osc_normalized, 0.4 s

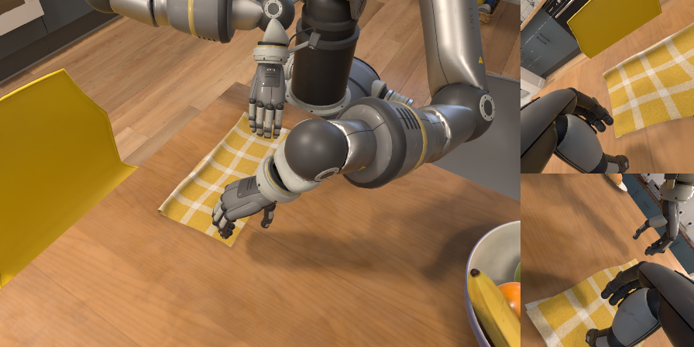R 429 80 802, 0 0 -100, 88 48 0, 39, tips 12 13 104, 18 65 105, 3 65 105, -11 66 102, -23 67 92. L 645 165 806, -2 8 -100, -42 90 8, 39, tips 12 -14 104, 18 -65 105, 3 -65 105, -11 -66 102, -23 -67 92. Camera 944 364 1338, -56 -34 -76, -54 84 2

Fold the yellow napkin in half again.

[0.125, -0.178, 0.059, 0.002, -0.002, -0.061, 0.03, 0.000, 0.000, 0.000, 0.000, 0.000, 0.000, 0.000, 0.000, 0.000, 0.000, 0.000, 0.000, 0.000, 0.000, 0.000, -0.163, -0.039, 0.064, -0.029, -0.032, 0.438, 0.04, 0.000, 0.000, 0.000, 0.000, 0.000, 0.000, 0.000, 0.000, 0.000, 0.000, 0.000, 0.000, 0.000, 0.000, 0.000]
